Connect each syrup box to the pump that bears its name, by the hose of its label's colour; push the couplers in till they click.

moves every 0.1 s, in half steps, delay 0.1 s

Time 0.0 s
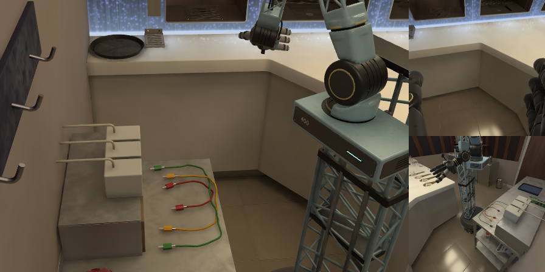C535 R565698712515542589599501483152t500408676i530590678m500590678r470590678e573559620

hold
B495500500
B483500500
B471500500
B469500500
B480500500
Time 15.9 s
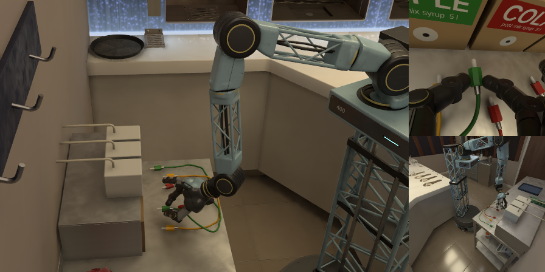C535 R476800577431567527508470595015t500479676i530596676m500517677r470606672e522639577

R503544494t500513495m500482493r500501499
R509524462i500499500r500501499
R511506441t500515494m500479492r500500499
R511500433t500513495i500499500m500483493r500497502
R513500431t500515494m500479492r500494503
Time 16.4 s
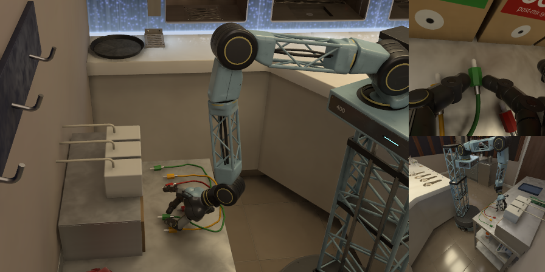C535 R477807571430567527508470595015t500479676i530594676m500517677r470606671e521647575

R513500431t500518492m500475489
R511500433t500520491m500472487r500497501e507508458
R510500431t500519492m500474488r500496502e507508461
R511500433t500517493i500499500m500477490r500495502
R513502434501500499500t500514494i500499501m500481492r500495502
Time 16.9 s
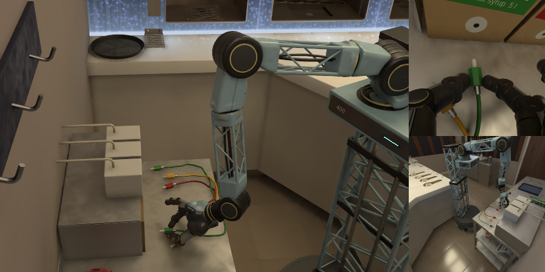C535 R479807554430567527508470595014t500479675i530594676m500517677r470599675e523648564

R511500441499500499500t500515494m500479491r500496501
R505494455492500500500t500514494m500480492r500497501
R495486488485500498500t500511496m500485495
R486482529479500498500t500513495i500501499m500483493
R479480557475500496500r500501500
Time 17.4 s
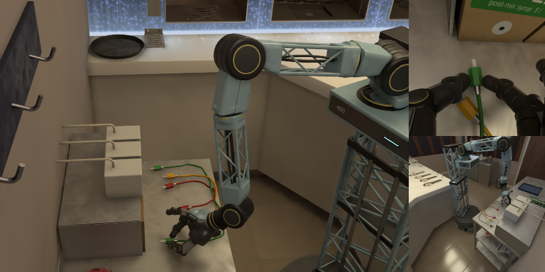C535 R480805544431569523508476597015t500479675i530593677m500517677r470593677e524648559

R477480567473500497500t500515494m500479491
R476480560475500496500t500518493m500475489
R471484546478498496500t500520492m500472487
R473490527485498498500t500522490m500468484
R485496514t500524489m500465482
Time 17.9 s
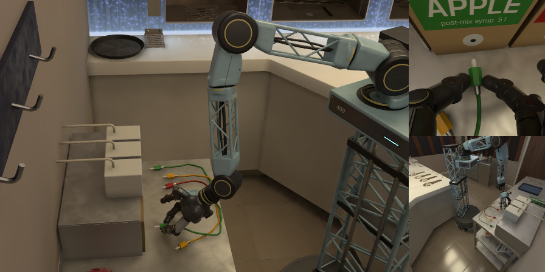C535 R474801557433574508507496600014t500480675i530594676m500517677r470595676e522640584

R496498501497500500500t500522490m500468484
Rt500517493i500498501m500476490r500497501
Rt500511496i500496502m500484494r500496501
Ri500498501m500485494r500498501
Ri500501500r500501500
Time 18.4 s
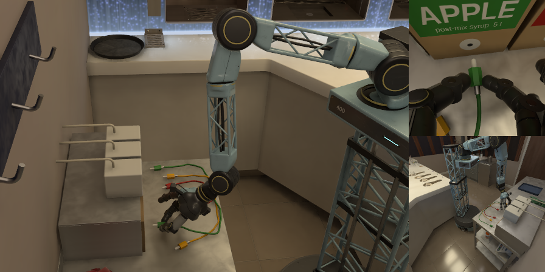C535 R473801558433574507508498600015t500479676i530592677m500517677r470591677e522640588

R497500500r500502499
R490500498500498500500
R485500498
R483498496500498500500
R483498496
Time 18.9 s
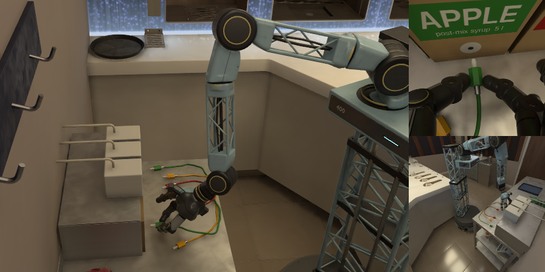C535 R471801557433574506507498600015t500479676i530594677m500517677r470593677e522640588

R483498496500498500500
R486500497
R487500498
R487500498
R487498498
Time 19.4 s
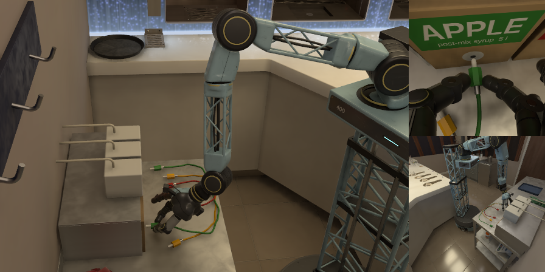C535 R467801557433574506506498600015t500479676i530594677m500517677r470593676e522640588

R487500498
R487500498
R485500498
R482498498t500513495i500501499m500482493r500501500
R480498496t500515494m500479491
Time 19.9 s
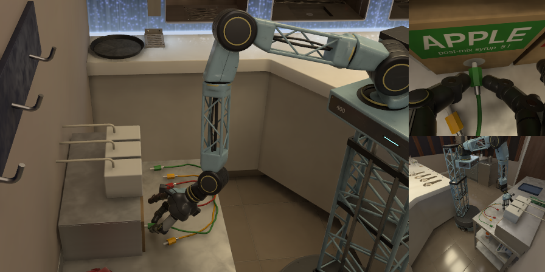C535 R464801556433574506506498600015t500479676i530594677m500517677r470593676e522640587

R482500498t500518493m500475489
R479500498t500520492m500471487
R476500498t500522490m500468484
R475500499t500524489m500465482
hold
